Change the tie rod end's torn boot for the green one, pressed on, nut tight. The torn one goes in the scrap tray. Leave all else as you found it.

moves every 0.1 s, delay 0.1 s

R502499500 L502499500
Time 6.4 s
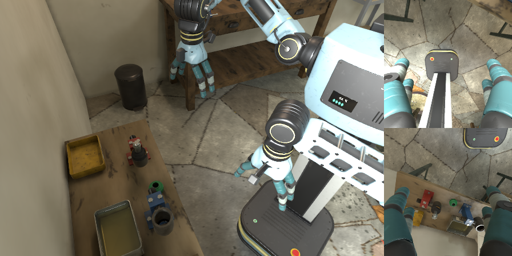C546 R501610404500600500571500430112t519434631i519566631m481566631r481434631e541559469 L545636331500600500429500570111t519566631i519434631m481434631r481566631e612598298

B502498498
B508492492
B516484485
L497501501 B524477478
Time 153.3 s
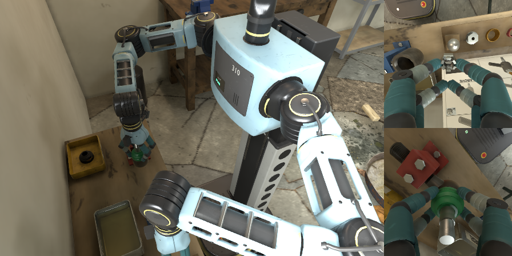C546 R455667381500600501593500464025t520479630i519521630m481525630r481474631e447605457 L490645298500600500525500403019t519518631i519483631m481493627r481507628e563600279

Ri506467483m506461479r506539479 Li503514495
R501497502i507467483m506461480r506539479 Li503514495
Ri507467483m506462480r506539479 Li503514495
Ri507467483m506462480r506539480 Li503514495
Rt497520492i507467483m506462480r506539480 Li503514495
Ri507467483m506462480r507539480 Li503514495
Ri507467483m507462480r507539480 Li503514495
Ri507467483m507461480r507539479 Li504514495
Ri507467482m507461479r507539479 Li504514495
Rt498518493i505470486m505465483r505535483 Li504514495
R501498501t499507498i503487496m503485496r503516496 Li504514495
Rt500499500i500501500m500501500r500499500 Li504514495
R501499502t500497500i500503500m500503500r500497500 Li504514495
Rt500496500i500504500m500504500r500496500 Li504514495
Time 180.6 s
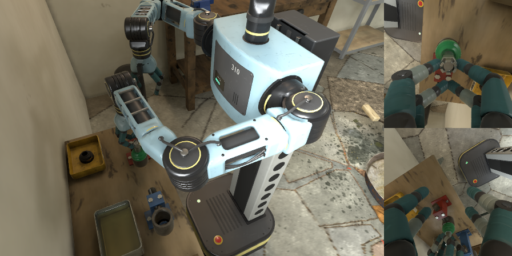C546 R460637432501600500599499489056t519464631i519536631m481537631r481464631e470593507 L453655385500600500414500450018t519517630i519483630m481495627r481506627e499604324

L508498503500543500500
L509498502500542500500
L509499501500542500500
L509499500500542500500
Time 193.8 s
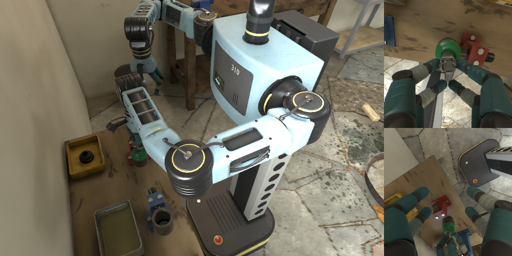C546 R460637432501600500599499489056t519464631i519536631m481537631r481464631e470593507 L459655383500600500450500586019t518518631i519482631m481491629r481509628e500601319

L504499493500542500500i501507498m500498501r500502501
L502499492500542500500t500496499i500509497m500501500r500499500
L501499492500543500500t500494498i500512496m500504499r500496499
L500499492500543500500t500493498m500505498
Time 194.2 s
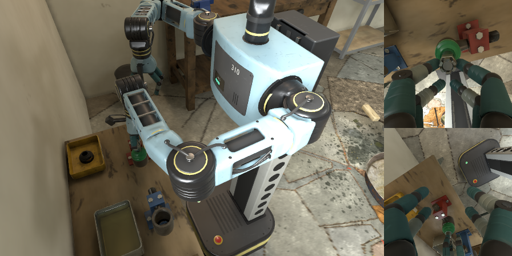C546 R460637432501600500599499489056t519464631i519536631m481537631r481464631e470593507 L460655381500600500501500600020t519518631i519482631m481490629r481510629e501600317

L500499493500543500500t500494498m500503499
L499499493500542500500i500510497m500499500r500500499
L498499493500542500500t500496499i500508498m500497501r500502501
L498499494500542500500t500497499i500507498m500496501r500503501
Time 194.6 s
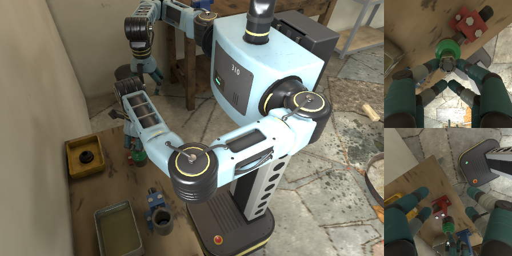C546 R460637432501600500599499489056t519464631i519536631m481537631r481464631e470593507 L459655378500600500547500588019t519518631i519482631m481491628r481508628e502600315

L497500494500543500500r500503501
L497500494500543500500
L496500495500543500500t500496499i500509497m500501500r500501500
L495499496500543500500t500494498i500511496m500503499r500497499
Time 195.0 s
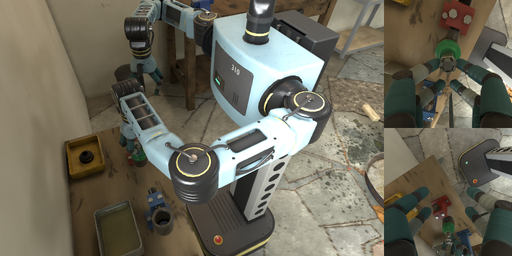C546 R460637432501600500599499489056t519464631i519536631m481537631r481464631e470593507 L458655377500600500579500561020t519518631i519482631m481489629r481511629e502599315

L495499497500542500500t500493498i500513495m500505498r500495498
L495500498500542500500
L495500499500542500500
L495500500500540500500t500494498i501511496m500500501r500499500
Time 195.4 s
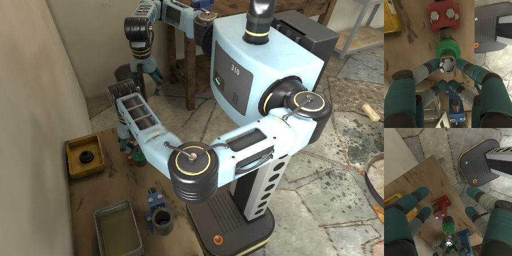C546 R460637432501600500599499489056t519464631i519536631m481537631r481464631e470593507 L456655376500600500598500518019t519518631i519482631m481492628r481507628e502598315

L496499500500536500500i501510496r500501500
L497499500500530500500t500495499i501510497m500499501r500502501
L498500500501523500500i501509497m500498500
L499500501501516500500t500496499m500498500r500502501
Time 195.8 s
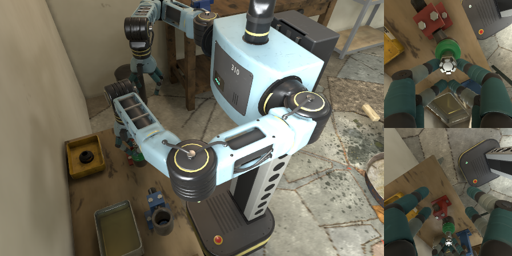C546 R460637432501600500599499489056t519464631i519536631m481537631r481464631e470593507 L454655376500600500597500477019t519518631i519482631m481491629r481508628e501598316

Li501508498m500498501r500502501
L501500500500504500500t500497499i501507498m500498501r500503501
Lm500498501
hold
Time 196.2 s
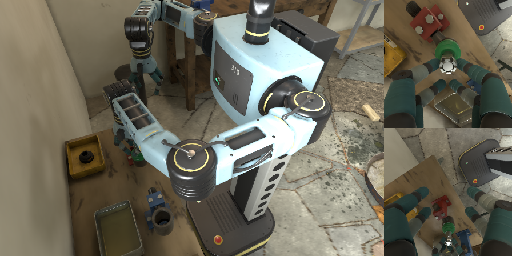C546 R460637432501600500599499489056t519464631i519536631m481537631r481464631e470593507 L453655376500600500595500469020t519518631i519482631m481489629r481511629e501598316

Lt500496499
Lt500497499i500506498m500501500r500499500
Lt500499500i500502500
Lt500501500i500499500m500499500r500501500
Lt500503500i500497500m500496500r500504500
Lt500505500i500495500m500494500r500506500
Lt500509500i500490500m500487501r500513501
Lt500506499i500494499m500488501r500512501
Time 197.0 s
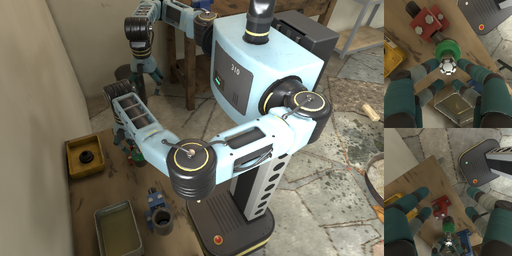C546 R460637432501600500599499489056t519464631i519536631m481537631r481464631e470593507 L453655376500600500595500469031t519524632i519476631m481483630r481517630e501598316

hold
Lm500495501r500505501
hold
Lt500500501i500500501
Lm500499500r500501500
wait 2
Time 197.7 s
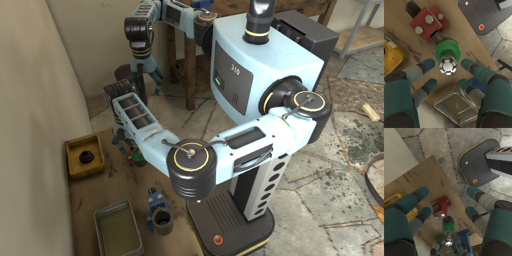C546 R460637432501600500599499489056t519464631i519536631m481537631r481464631e470593507 L453655376500600500595500469038t519527632i519473631m481474631r481526631e501598316

L502499500500499500500
L503499500500494500500
L504499500500486500500
L505499499500476500500
L507499499500466500500
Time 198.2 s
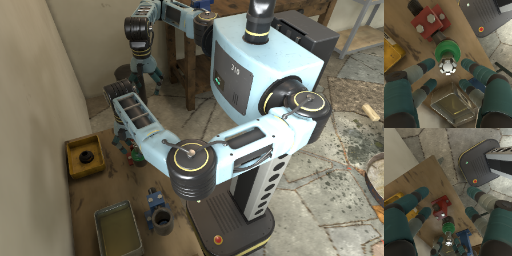C546 R460637432501600500599499489056t519464631i519536631m481537631r481464631e470593507 L454655376501600500598499482038t519527632i519473631m481474631r481526631e501598316

L508499500500455500500
L509499502500446501500
L510499503500441500500
L510499505500438500500e501505499
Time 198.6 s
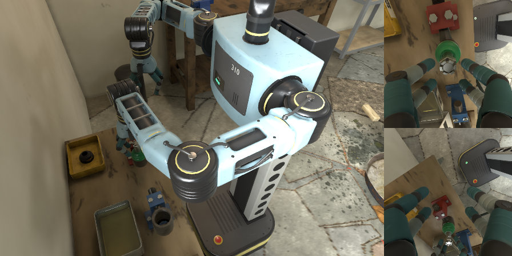C546 R460637432501600500599499489056t519464631i519536631m481537631r481464631e470593507 L456655377500600500596500528038t519527632i519473631m481474631r481526631e502598315

L509499506500437500500e500506501
L508499507499437500500e499506503
L507499507500437500500
L505499508500437500500
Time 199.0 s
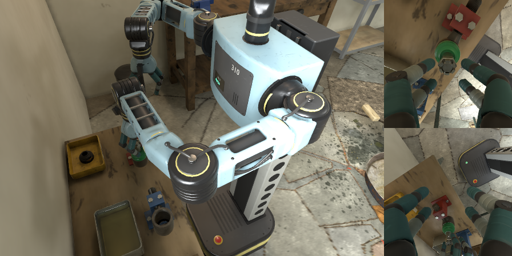C546 R460637432501600500599499489056t519464631i519536631m481537631r481464631e470593507 L459655379500600500547500588037t519527632i519473631m481474631r481526631e502600316

L504499508500436500500
L502499509500436500500
L500500509500437500500
L499500509500437500500
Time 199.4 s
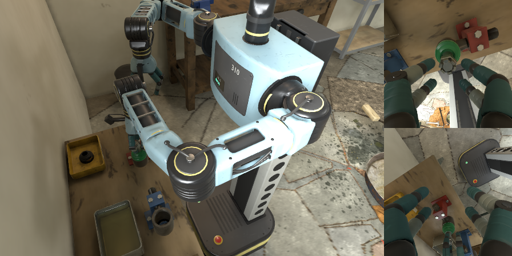C546 R460637432501600500599499489056t519464631i519536631m481537631r481464631e470593507 L459655381501600500487500599037t519527632i519473631m481474631r481526631e501601317

L497500508499437500500
L495499507499437500500
L494499506500437501500
L493499505500437501500
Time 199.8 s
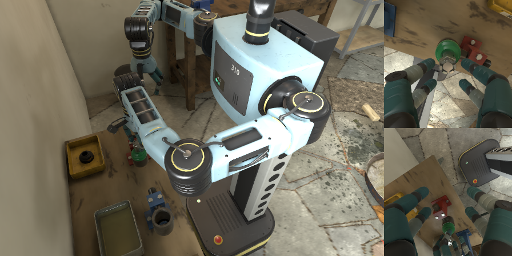C546 R460637432501600500599499489056t519464631i519536631m481537631r481464631e470593507 L458655384501600500425501567037t519527632i519473631m481474631r481526631e500602320

L493500503500436501500
L492500501500436500500
L492500499500437500500
L492499498500437500500
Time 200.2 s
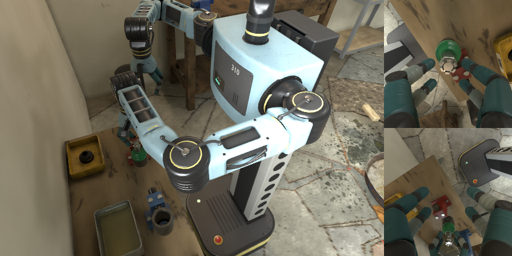C546 R460637432501600500599499489056t519464631i519536631m481537631r481464631e469593507 L455655385500600500400500492037t519527632i519473631m481474631r481526631e499603323

L493499497500437500500
L493499495500437500500
L494499493500437500500e500506502
L495499492500437500500e501509501
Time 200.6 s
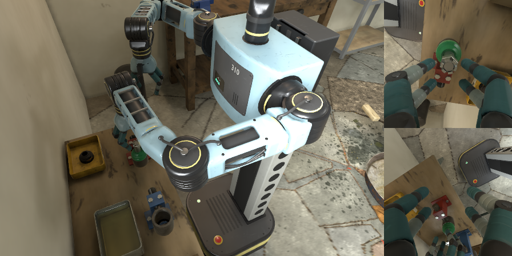C546 R460637432501600500599499489056t519464631i519536631m481537631r481464631e469593507 L452655384501600500423501436037t519527632i519473631m481474631r481526631e499604324

L497499491499437501500e502508499
L498500490499438500500e502506498
L500500490500443500500
L501500491500450500500
